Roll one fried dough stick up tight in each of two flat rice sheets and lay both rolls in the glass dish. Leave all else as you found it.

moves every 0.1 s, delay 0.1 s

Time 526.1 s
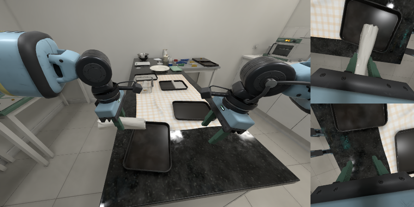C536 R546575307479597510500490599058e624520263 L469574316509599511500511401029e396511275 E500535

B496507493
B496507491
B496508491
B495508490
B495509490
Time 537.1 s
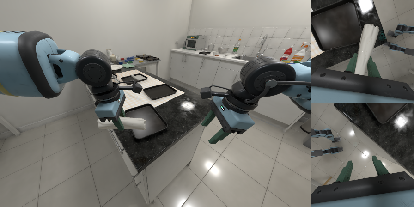C536 R546575307479597510500490599058e624520263 L469574316509599511500511401029e396511275 E500535

B495509490
B495508490
B495508490
B495508491
B495508491
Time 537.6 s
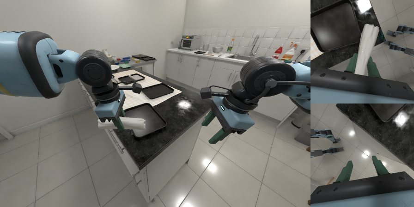C536 R546575307479597510500490599058e624520263 L469574316509599511500511401029e396511275 E500535

B496507492
B496506493
B497505494
B498504496
B499502497
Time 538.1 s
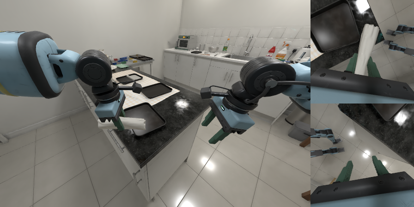C536 R546575307479597510500490599058e624520263 L469574316509599511500511401029e396511275 E500535

hold
B499501499
B499502499
B498503497
B498504496
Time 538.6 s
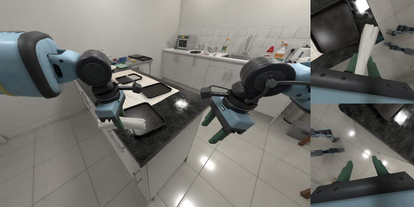C536 R546575307479597510500490599058e624520263 L469574316509599511500511401029e396511275 E500535

B497505494
B496506493
B496507492
B496507491
B495508490
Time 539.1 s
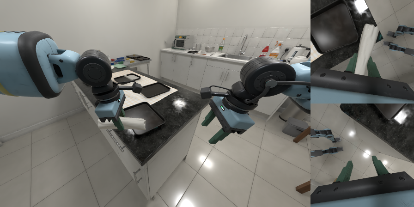C536 R546575307479597510500490599058e624520263 L469574316509599511500511401029e396511275 E500535

B495509490
B495509490
B495509490
B494509490
B495508490
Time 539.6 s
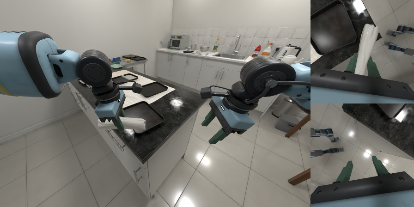C536 R546575307479597510500490599058e624520263 L469574316509599511500511401029e397511275 E500535

B496507491
B496507492
B496506493
B497505494
B498504496
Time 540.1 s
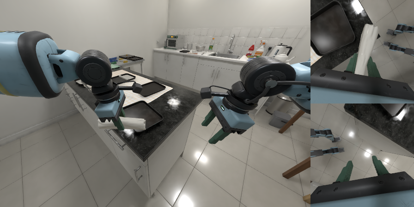C536 R546575307479597510500490599058e624520263 L469574316509599511500511401029e396511275 E500535

B498503497
hold
hold
B500501499
B499502497
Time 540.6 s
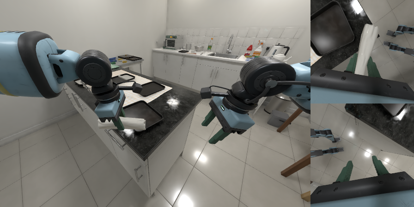C536 R546575307479597510500490599058e624520263 L469574316509599511500511401029e396511275 E500535

B498504495
B497505494
B496506493
B495507493
B495508492
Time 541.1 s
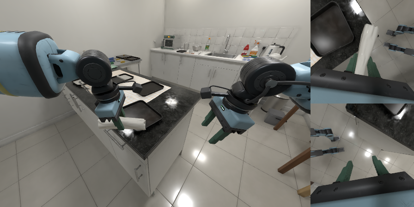C536 R546575307479597510500490599058e624520263 L469574316509599511500511401029e396511275 E500535

B495508491
B495508490
B495509489
B495509489
B495509490
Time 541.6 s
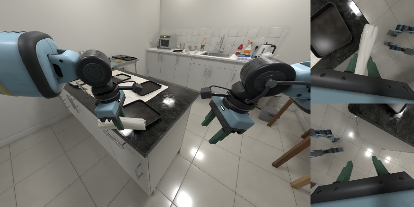C536 R546575307479597510500490599058e624520263 L469574316509599511500511401029e396511275 E500535

B495508491
B495508491
B496507492
B497506493
B497505494
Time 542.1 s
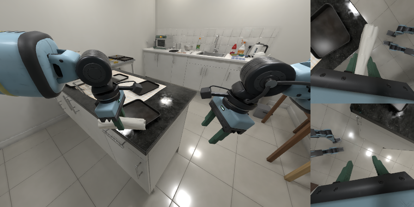C536 R546575307479597510500490599058e624520263 L469574316509599511500511401029e396512275 E500535

B497504495
B498503496
B499502497
hold
B499502498
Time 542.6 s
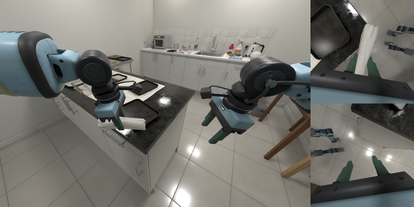C536 R546575307479597510500490599058e624520263 L469574316509599511500511401029e396511275 E500535

B497504496
B496507493
B495509490
B494511487
B493512486
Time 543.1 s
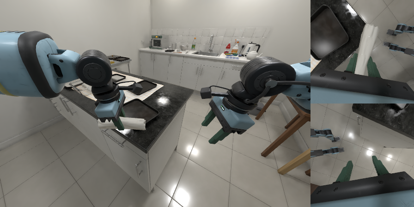C536 R546575307479597510500490599058e624520263 L469574316509599511500511401029e396511275 E500535

B492513485
B492514484
B492514484
B492513485
B493511487
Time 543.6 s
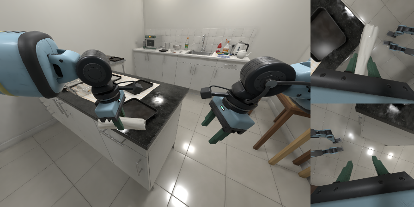C536 R546575307479597510500490599058e624520264 L469574316509599511500511401029e397511275 E500535

B494510489
B495508491
B497506493
B498503496
hold
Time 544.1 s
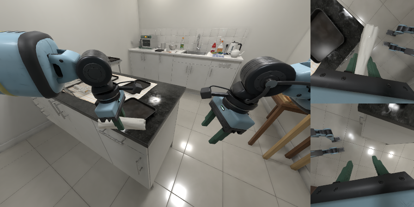C536 R546575307479597510500490599058e624520263 L469574316509599511500511401029e397512275 E500535

B500501500
B501502499
B502504498
B502505498
B501506498
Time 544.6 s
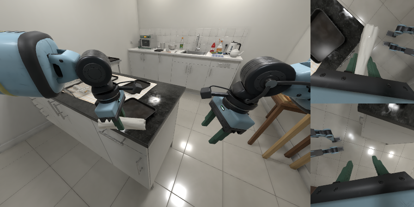C536 R546575307479597510500490599058e624520262 L469574316509599511500511401029e396511275 E500535

B501507498
B502509497
B503509497
B503510497
B503510496
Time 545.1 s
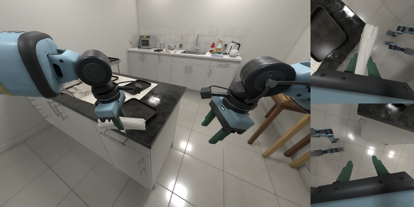C536 R546575307479597510500490599058e624520262 L469574316509599511500511401029e397511275 E500535

B503510496
B502510496
B502510497
B503509497
B503508497
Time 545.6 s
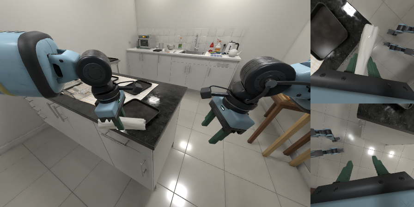C536 R546575307479597510500490599058e624520262 L469574316509599511500511401029e397511275 E500535

B502508497
B502507497
B502506498
B501505498
B501504499
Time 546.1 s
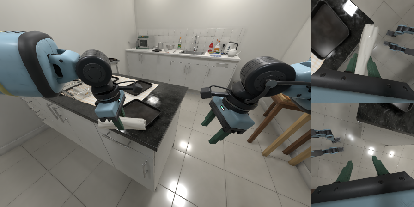C536 R546575307479597510500490599058e624520262 L469574316509599511500511401029e397511275 E500535

hold
hold
B500501499
B500502499
B501503499
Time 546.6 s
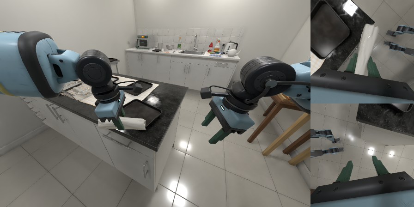C536 R546575307479597510500490599058e623520263 L469574316509599511500511401029e396511275 E500535

B501505499
B502506498
B502507497
B502508497
B502509497
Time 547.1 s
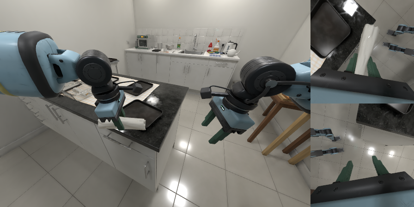C536 R546575307479597510500490599058e624520262 L469574316509599511500511401029e397511274 E500535

B502509497
B503509496
B503510496
B503510497
B503510497
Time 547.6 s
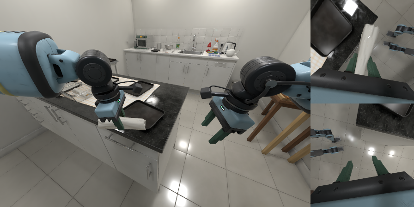C536 R546575307479597510500490599058e624520262 L469574316509599511500511401029e397511274 E500535

B502509497
B502509496
B502508497
B502508497
B502507498
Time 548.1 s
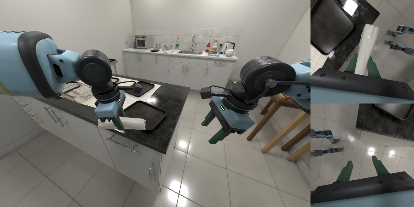C536 R546575307479597510500490599058e624520262 L469574316509599511500511401029e397511275 E500535

B502505498
B501504499
B501503499
hold
hold
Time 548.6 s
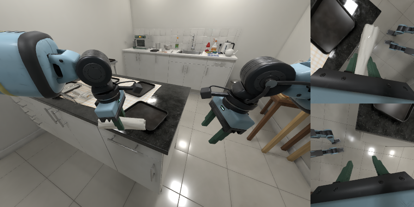C536 R546575307479597510500490599058e624520263 L469574316509599511500511401029e396512275 E500535

B500501499
B500503499
B501504499
B502505498
B502507497
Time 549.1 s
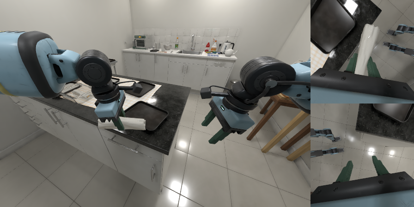C536 R546575307479597510500490599058e624520263 L469574316509599511500511401029e397512275 E500535

B502508497
B502508497
B502509497
B503510497
B503510497
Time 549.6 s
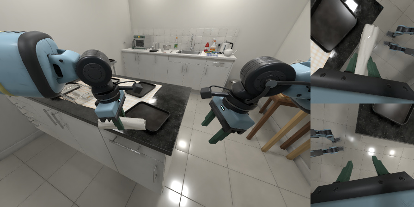C536 R546575307479597510500490599058e624520262 L469574316509599511500511401029e397511275 E500535

B503510496
B502510496
B502509497
B503509497
B503508497
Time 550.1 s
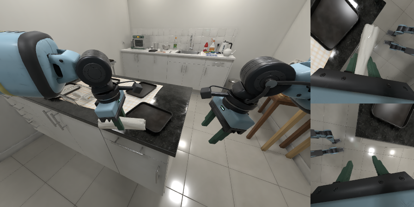C536 R546575307479597510500490599058e624520263 L469574316509599511500511401029e397511275 E500535

B502508497
B501507498
B501505498
B501504498
hold
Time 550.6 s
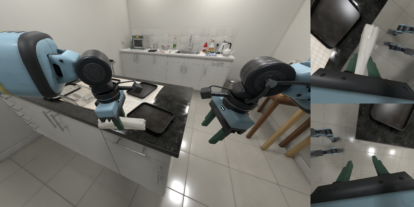C536 R546575307479597510500490599058e624520263 L469574316509599511500511401029e397512275 E500535

B501501500
hold
B500502499
B501503499
B501505498
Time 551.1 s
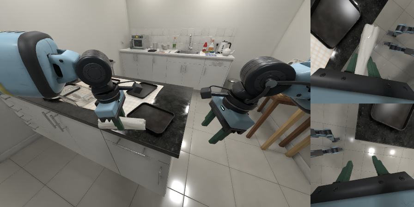C536 R546575307479597510500490599058e623520262 L469574316509599511500511401029e396511275 E500535

B501506498
B502507498
B503508497
B503508497
B502509497
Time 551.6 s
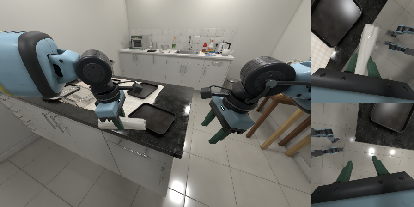C536 R546575307479597510500490599058e624520263 L469574316509599511500511401029e397511274 E500535

B502510497
B503510496
B503510496
B503510496
B502509497
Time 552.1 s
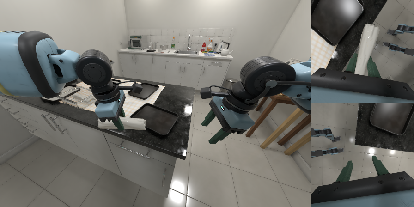C536 R546575307479597510500490599058e624520262 L469574316509599511500511401029e397511274 E500535

B502508497
B502508497
B502507497
B502506498
B501504499
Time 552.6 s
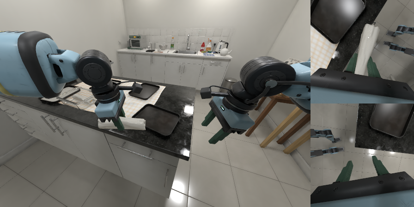C536 R546575307479597510500490599058e624520262 L469574316509599511500511401029e397511274 E500535

B501503499
hold
hold
B500501500
B500503499
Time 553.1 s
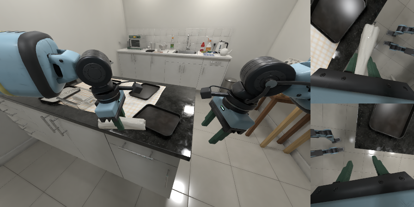C536 R546575307479597510500490599058e624520262 L469574316509599511500511401029e396511275 E500535

B501505498
B502506498
B502506498
B502507498
B502508497
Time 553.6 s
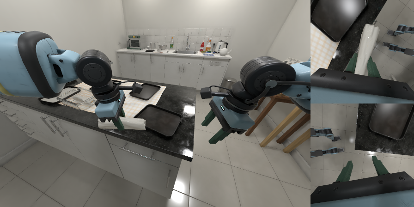C536 R546575307479597510500490599058e624520262 L469574316509599510500511401029e397511274 E500535

B502509497
B503510496
L500500500 B503510496
B503510496
B502510497
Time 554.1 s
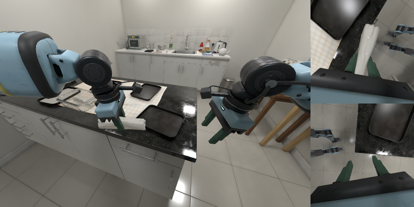C536 R546575307479597510500490599058e624520262 L469574316509599511500511401029e397511274 E500535

B502509497
B502509497
B503509497
B503508497
B502506497
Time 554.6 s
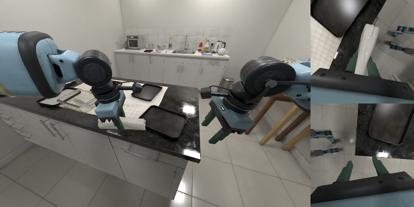C536 R546575307479597510500490599058e624520262 L469574316509599511500511401029e397511275 E500535

B501505498
B501504499
B501503499
hold
hold
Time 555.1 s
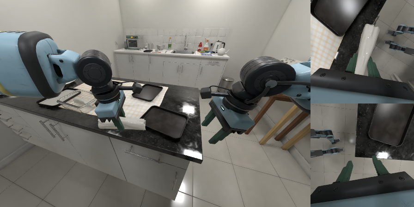C536 R546575307479597510500490599058e624520262 L469574316509599511500511401029e396511275 E500535

B500501500
B500503499
B501505498
B502506498
B502507498
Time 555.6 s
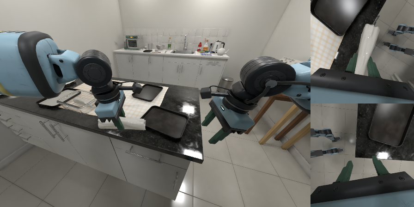C536 R546575307479597510500490599058e624520263 L469574316509599511500511401029e397511275 E500535

B502508497
B502508497
B503509497
B503510497
B503510496
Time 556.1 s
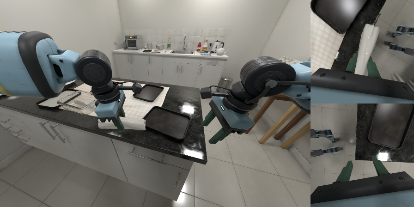C536 R546575307479597510500490599058e624520263 L469574316509599511500511401029e397512275 E500535

B502510496
B502510496
B503509497
B503508497
B502508497
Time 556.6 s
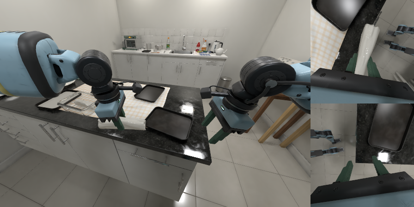C536 R546575307479597510500490599058e624520263 L469574316509599511500511401029e397512275 E500535

B502507497
B501506498
B501505499
B501503499
B501502499
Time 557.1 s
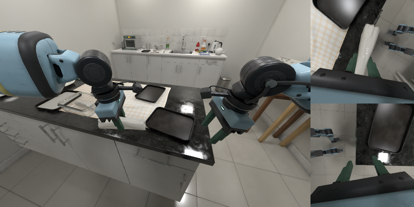C536 R546575307479597510500490599058e624520262 L469574316509599511500511401029e397512275 E500535

hold
hold
B500502499
B501504499
B502506498
